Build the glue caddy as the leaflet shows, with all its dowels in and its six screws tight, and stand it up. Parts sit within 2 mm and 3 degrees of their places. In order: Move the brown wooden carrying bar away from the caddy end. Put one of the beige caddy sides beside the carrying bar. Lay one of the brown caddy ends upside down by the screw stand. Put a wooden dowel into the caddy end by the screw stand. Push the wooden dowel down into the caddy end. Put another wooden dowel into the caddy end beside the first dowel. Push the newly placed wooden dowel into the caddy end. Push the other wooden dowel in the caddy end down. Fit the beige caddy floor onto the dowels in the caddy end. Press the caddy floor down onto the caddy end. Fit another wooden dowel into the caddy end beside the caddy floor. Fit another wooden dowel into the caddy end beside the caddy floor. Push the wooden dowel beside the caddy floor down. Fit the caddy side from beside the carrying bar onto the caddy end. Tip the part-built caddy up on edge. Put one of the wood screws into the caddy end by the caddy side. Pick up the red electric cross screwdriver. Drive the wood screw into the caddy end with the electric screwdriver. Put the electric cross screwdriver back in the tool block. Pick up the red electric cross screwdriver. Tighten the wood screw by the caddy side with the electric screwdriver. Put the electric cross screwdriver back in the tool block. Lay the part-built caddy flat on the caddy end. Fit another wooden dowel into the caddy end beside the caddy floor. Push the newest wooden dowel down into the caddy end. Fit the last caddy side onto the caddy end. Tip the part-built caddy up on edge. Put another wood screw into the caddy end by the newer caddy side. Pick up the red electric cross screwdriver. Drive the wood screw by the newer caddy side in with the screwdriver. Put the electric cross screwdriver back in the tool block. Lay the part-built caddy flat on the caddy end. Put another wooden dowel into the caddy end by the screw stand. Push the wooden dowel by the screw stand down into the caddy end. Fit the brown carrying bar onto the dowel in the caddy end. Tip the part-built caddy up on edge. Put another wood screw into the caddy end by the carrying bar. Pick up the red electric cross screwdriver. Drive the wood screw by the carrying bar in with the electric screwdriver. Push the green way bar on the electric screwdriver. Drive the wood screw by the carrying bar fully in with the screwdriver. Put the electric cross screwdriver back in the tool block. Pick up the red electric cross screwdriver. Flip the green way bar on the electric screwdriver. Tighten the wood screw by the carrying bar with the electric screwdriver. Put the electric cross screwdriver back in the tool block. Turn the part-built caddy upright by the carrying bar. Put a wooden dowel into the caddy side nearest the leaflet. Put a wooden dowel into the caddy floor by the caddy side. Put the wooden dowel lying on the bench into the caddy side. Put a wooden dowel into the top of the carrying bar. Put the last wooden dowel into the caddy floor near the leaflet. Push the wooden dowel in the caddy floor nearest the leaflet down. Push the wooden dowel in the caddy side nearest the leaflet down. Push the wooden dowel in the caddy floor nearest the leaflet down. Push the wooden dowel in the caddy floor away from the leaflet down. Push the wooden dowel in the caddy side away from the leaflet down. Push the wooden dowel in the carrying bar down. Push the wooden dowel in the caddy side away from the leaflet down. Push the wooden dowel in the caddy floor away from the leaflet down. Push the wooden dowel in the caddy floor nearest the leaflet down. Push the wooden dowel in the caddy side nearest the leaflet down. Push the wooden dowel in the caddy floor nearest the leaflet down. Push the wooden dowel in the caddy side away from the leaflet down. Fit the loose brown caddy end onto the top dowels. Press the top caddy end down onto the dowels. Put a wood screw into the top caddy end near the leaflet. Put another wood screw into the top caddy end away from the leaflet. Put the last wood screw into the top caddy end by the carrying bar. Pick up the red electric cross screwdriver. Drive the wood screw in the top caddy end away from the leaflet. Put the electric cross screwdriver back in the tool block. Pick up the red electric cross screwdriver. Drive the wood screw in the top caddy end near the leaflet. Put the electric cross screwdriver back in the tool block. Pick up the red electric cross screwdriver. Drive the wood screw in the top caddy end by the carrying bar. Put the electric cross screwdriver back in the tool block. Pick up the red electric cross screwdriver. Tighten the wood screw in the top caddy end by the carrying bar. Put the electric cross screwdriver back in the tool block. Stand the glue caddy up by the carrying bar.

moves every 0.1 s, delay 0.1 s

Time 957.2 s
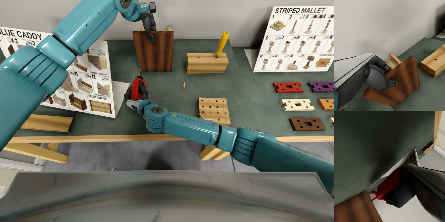C562 R471627343498513599410543492032t498525621i519570625m505575626e559598274 L487594383526597497491499400011t516470625i521444624m504445623e431561302 E500562

hold
hold
hold
hold
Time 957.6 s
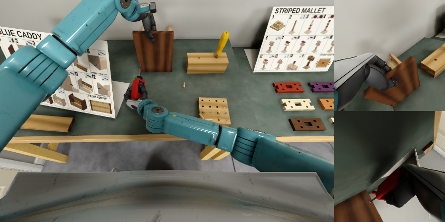C562 R471627343498513599410543492032t498525621i519570625m505575626e559598274 L487594383526597497491499400011t516470625i521444624m504445623e431561302 E500562

hold
hold
hold
hold
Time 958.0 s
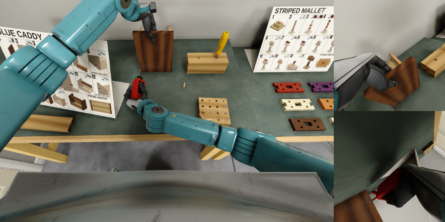C562 R471627343498513599410543492032t498525621i519570625m505575626e559598274 L487594383526597497491499400011t516470625i521444624m504445623e431561302 E500562

R504496514
R504496516
hold
R504496517
R504495518
